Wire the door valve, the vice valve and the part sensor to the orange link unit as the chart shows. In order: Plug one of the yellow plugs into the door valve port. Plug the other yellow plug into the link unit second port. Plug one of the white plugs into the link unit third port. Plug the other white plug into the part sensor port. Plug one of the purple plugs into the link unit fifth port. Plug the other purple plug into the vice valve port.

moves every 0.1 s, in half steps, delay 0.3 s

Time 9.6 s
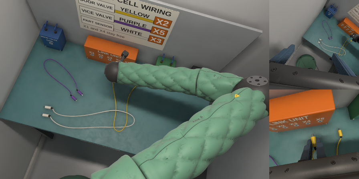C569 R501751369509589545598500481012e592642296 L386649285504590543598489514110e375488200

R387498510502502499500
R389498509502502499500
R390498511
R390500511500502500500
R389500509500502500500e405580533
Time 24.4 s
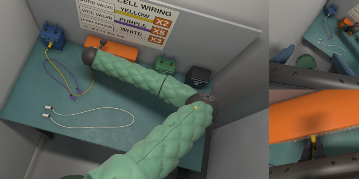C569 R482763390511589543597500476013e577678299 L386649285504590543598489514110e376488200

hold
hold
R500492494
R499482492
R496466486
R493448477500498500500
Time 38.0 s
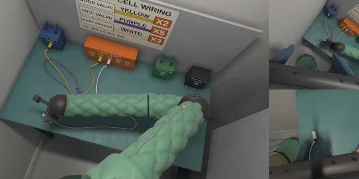C569 R425763315455589507515500599030e571685300 L386649285504590543598489514110e376488200

R485538500
R480542500
R483538501
R486528497
R490518498
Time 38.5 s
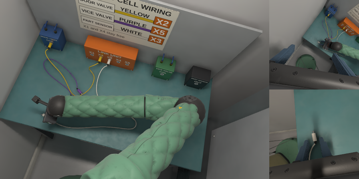C569 R423769315455589507515500599030e568689299 L386649285504590543598489514110e376488200

hold
R499500498
R501498497500500500470
hold
hold
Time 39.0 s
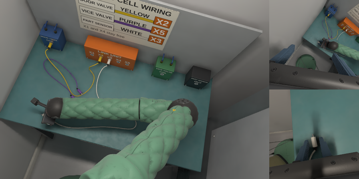C569 R419776316455589507515500599030e564695298 L386649285504590543598489514110e376488200

hold
hold
hold
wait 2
R501486497
R504474498
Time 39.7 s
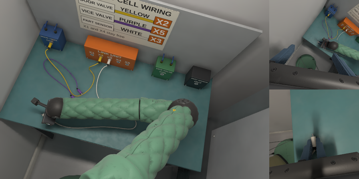C569 R420777316455589507515500599013e564695298 L386649285504590543598489514110e376488200

R511454500
R515434500
R529416503500502500500
R543410504500508500500
R565424505500514500500
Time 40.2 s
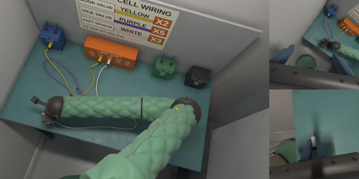C569 R421770316455589507515500599013e566692299 L386649285504590543598489514110e376488200

R587446507500520500500
R601472508500526500500
R608488509500530500500
R608498509500530500500
R610500510502530499500
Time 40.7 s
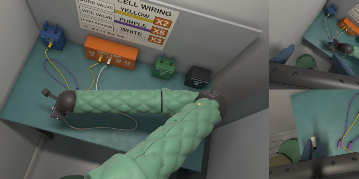C569 R442751318457589514530500595013e585665298 L386649285504590543598489514110e376488200

R610498510502530499500
R610498508500530500500
R612498508499532498500
R613498507499532498500
R613498507500532500500
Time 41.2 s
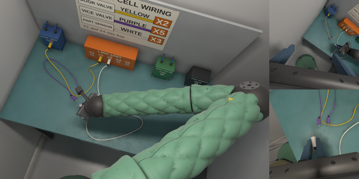C569 R469751321462589525553500585013e595639294 L386649285504590543598489514110e375488200

R612500508500530500500
R612498508500530500500e501424487
R612498508500532500500
R613498507502532499500
R613498507501532497500
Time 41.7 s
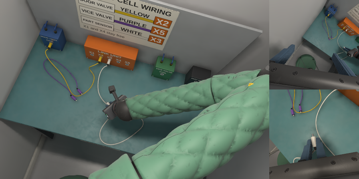C569 R499751324470589534575500566013e596608294 L386649285504590543598489514110e375488200

R612498508499530498500
R612498508500530500500
R615498506500532500500
R613498507502532499500
R612498508502530499500
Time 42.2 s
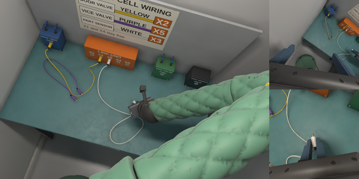C569 R530752327482589541591500541013e597593288 L386649285504590543598489514110e375488200

R612496508500530500500
R611496506499530498500
R615498506499532498500
R611498506500532500500e506496484
R611498506502530499500e505498487
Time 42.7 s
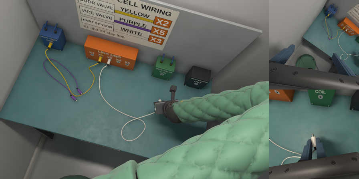C569 R564752330496589545599500510013e600584277 L386649285504590543598489514110e375488200

R612500508502530499500e506504489
R608506514500528500500
R586520536499522498500
R566538555499514498500
R539542562
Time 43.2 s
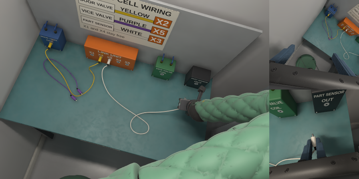C569 R592753332507589545599500484013e601582273 L386649285504590543598489514110e375489200

R522534558502502499500
R509520542
R504504524
R501494508
hold
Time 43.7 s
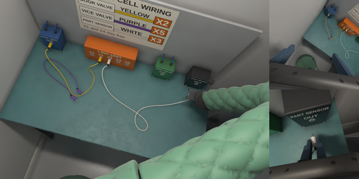C569 R606763348511589544597500476013e602594280 L386649285504590543598489514110e375489200

hold
hold
hold
hold
R499498498
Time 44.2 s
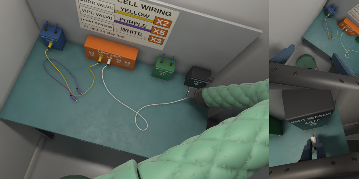C569 R606763349511589544597500476013e601595280 L386649284504590543598489514110e375488200

R499498498
R499496498
hold
hold
hold
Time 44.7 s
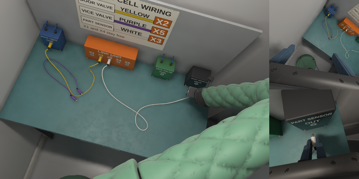C569 R606763349511589544597500476013e601595280 L386649285504590543598489514110e375488200

R505498502
R510498509498502501500
R513498516
R514498518
R510496518
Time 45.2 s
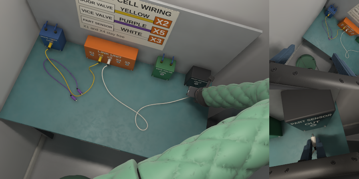C569 R607763350511589544597500475013e601595280 L386649285504590543598489514110e375488200

R508496514
R505496513
R504496514
R504498516
R506496515
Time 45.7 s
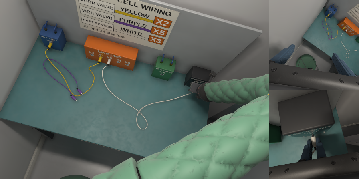C569 R609763355511589543597500475013e600596283 L386649285504590543598489514110e375488200

R505498513
hold
hold
hold
R502496499
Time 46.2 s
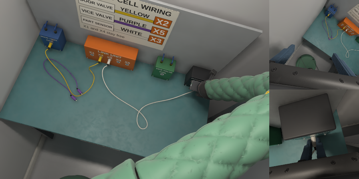C569 R610763357511590543597500475013e600597284 L386649285504590543598489514110e375489200

R500496496
hold
hold
hold
R500496496500500500517
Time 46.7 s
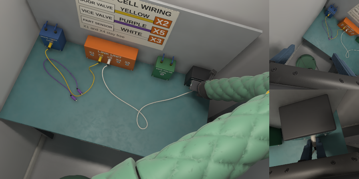C569 R610763357511589543597500475013e600597284 L386649285504590543598489514110e375489200

hold
hold
hold
R498496496
hold
R498492494
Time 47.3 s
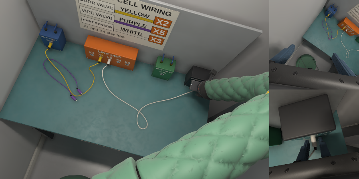C569 R610763357511590543597500475030e600597284 L386649285504590543598489514110e375488200

R499482492
R496466486
R489446479500496500500
R470440476500484500500
R444448480498464501500
R426466488498450501500
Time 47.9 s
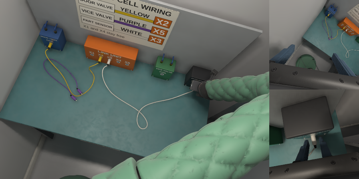C569 R610760356511589543597500475030e600593283 L386649285504590543598489514110e375488200

R423484493496446500500
R421496498496442500500
R419500499496442500500
R419500497497444499500
R420496494497444499500
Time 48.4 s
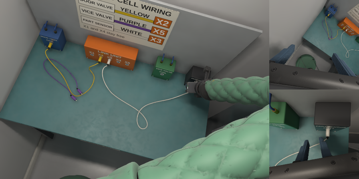C569 R593749352495591542599499514030e600584277 L386649284504590543598489514110e375489200

R423494493497444499500e503522507
R423494493497444499500e501526513
R424496495497444499500e499526518
R424498495497446499500e495526524
R424498495497444497500e494528526
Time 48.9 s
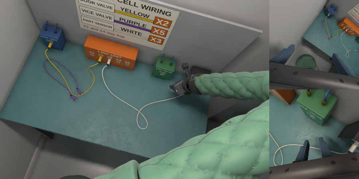C569 R574750352477592533581499558030e600586278 L386649285504590543598489514110e375488200

R426498494498444496500
R427496496499446498500
R423496493499444498500
R425496492498444496500
R428496493500446496500
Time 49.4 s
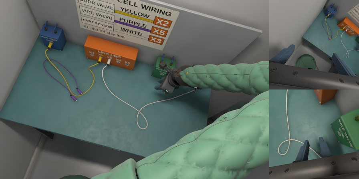C569 R551750351466593513535499594030e598591285 L386649285504590543598489514110e375488200

R428498493500444496500
R429496495501444497500
R428498493501444497500
R430498494501446497500
R429498495501444497500
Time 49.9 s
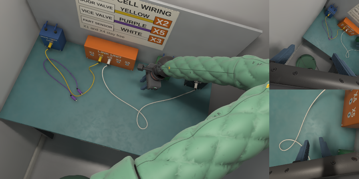C569 R531750350467594495483500598030e597601290 L386649285504590543598489514110e375488200

R429496495501444497500
R430496494503444497500
R429496495503444497500
R431498496503446497500
R429498497504444498500
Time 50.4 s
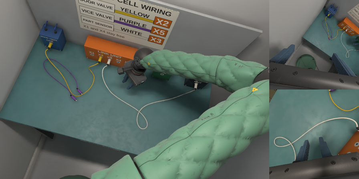C569 R514750350475595482440500580030e597615293 L386649285504590543598489514110e375488200

R429498497504444498500
R432498498504444498500e464590528
R429498497504444498500e457590531
R430496499504444498500e455582532
R430498499504444498500
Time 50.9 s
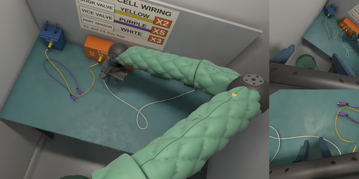C569 R494750349491596475406500533030e590642300 L386649285504590543598489514110e375488199

R430496499504444500500
R430496499503446501500
R430498499503444501500
R430504499504444500500
R431510501504446500500
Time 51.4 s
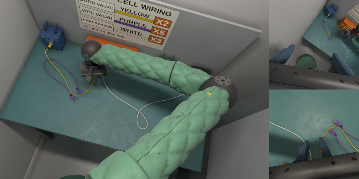C569 R475750350504597476402500481030e578661308 L386649285504590543598489514110e376488199

R443526498503454501500
R457546496503464501500
R479548496503480501500
R493536494501492502500
R500520496
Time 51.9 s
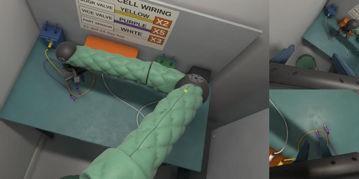C569 R458755351514598483422500437030e564676314 L386649285504590543598489514110e376488199

hold
hold
R498496496
hold
hold
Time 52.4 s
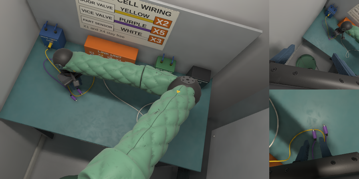C569 R456763350514598484426500433030e562678314 L386649285504590543598489514110e376488199

hold
R500496496
hold
hold
hold
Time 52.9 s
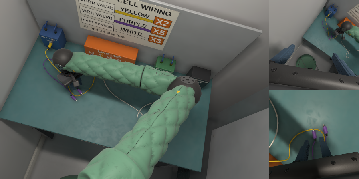C569 R456763350514598485426500433030e562678314 L386649285504590543598489514110e376488199

R498504496500500500497
R500514496500500500493
R504528494
R505542491
R504546490
R504542490
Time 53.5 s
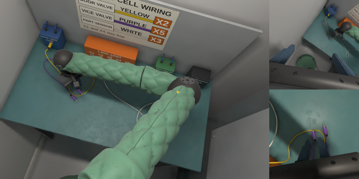C569 R456764350514598484426500433023e562679314 L386649285504590543598489514110e376488199

R503530492
R502518495
R501506497
hold
hold
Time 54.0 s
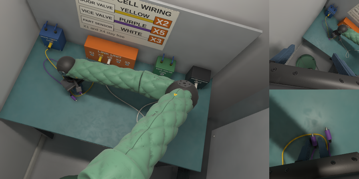C569 R458776348514598484426500433023e561683312 L386649285504590543598489514110e376488199

R498498496500500500477
hold
hold
hold
hold
hold
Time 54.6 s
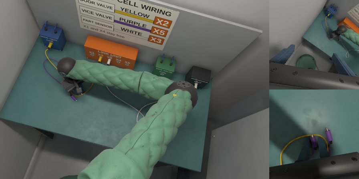C569 R458777348514598484426500433013e561683312 L386649285504590543598489514110e376488199

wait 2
R502486499
R504472500
R510450502
R516432502502498499500
R528416506500488500500
R538412508499476498500
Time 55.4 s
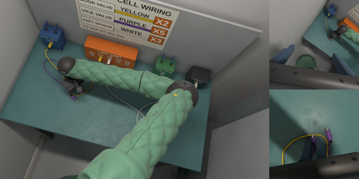C569 R458775348514598484426500433012e562682312 L386649285504590543598489514110e376488199

R542430508499462498500
R543456504500454500500
R543474504500452500500
R541482505500450500500
R538490504500450500500
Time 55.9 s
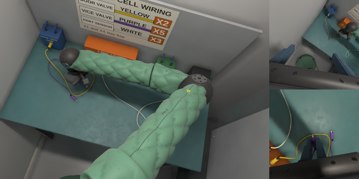C569 R466755351517598488439500421012e570669312 L386649285504590543598489514110e376488199

R538494502500450500500
R538496502500450500500
R538496502500448500500
R536498502500450500500
R536498502500450500500
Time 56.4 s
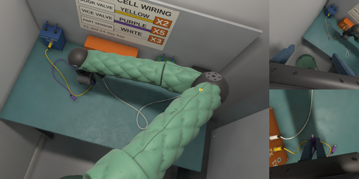C569 R479752352520598497486500401012e579657309 L386649285504590543598489514110e376488199

R536498502500450500500
R536498502500452500500
R536498502500450500500
R535498501500450500500
R533498501500450500500
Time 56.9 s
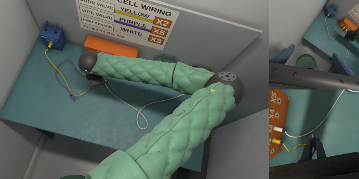C569 R488752353520598506529500404012e584649306 L386649285504590543598489514110e376488199

R534496503500450500500
R536498502500450500500
R534500503501452502500
R535504507501450502500
R536508513500450500500
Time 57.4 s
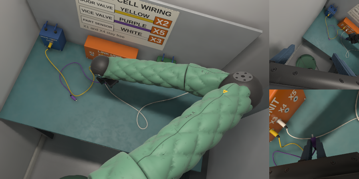C569 R498752355514598514573499432012e591637300 L386649285504590543598489514110e375488199

R536520530500456500500
R537534547500464500500
R528538556500480500500
R519534555
R511520543
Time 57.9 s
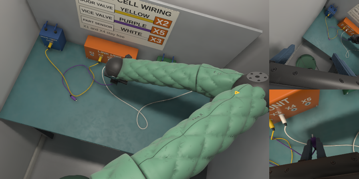C569 R508757361506598519595500470012e594631297 L386649285504590543598489514110e375488199

R506504526502500499500
R502494510
hold
hold
hold
